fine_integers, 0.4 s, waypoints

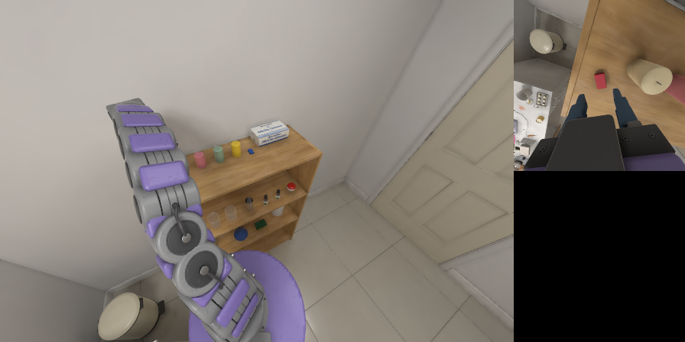R 403 -457 576, -1 1 -100, -49 -87 0, 49. Base. Head -89 46. Camera -25 56 1130, 1 -70 -72, -100 -2 0
40295,-45660,57641,-30316,8005,108,4947,0,0,0,-15495,7993

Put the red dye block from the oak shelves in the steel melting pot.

40458,-46198,50591,-30362,8120,117,4947,5,-24,-1,-15491,7994
